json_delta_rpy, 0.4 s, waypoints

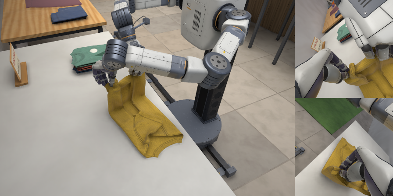R 505 170 165, 1 -6 -100, -15 99 -6, 0, tips 13 37 125, 19 52 126, 4 52 125, -13 47 122, -28 49 109. L 640 184 165, 1 -7 -100, -15 99 -7, 0, tips 14 -36 126, 21 -49 125, 4 -51 126, -13 -47 122, -28 -49 109. Base. Camera 797 856 685, -32 -67 -67, -90 43 0

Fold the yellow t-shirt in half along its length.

{"right": {"position": {"x": 0.6, "y": -5.6, "z": 0.0}, "thumb": {"thumb_x": 4.0, "thumb_y": 25.2, "thumb_z": -10.5}, "index": {"index_x": 0.8, "index_y": -14.4, "index_z": -5.9}, "middle": {"middle_x": 0.5, "middle_y": -6.4, "middle_z": -3.3}, "ring": {"ring_x": 0.1, "ring_y": 0.6, "ring_z": 0.4}, "little": {"little_x": 0.1, "little_y": 0.0, "little_z": 0.0}}, "left": {"position": {"x": 0.5, "y": -5.6, "z": 0.0}, "thumb": {"thumb_x": 3.2, "thumb_y": -28.2, "thumb_z": -10.8}, "index": {"index_x": -1.4, "index_y": 13.2, "index_z": -5.6}, "middle": {"middle_x": 0.7, "middle_y": 7.0, "middle_z": -3.5}, "ring": {"ring_x": 0.0, "ring_y": 0.1, "ring_z": 0.0}, "little": {"little_x": 0.1, "little_y": 0.1, "little_z": 0.0}}, "base": {"forward": 0.0, "left": 3.8, "turn_left": 0.0}}
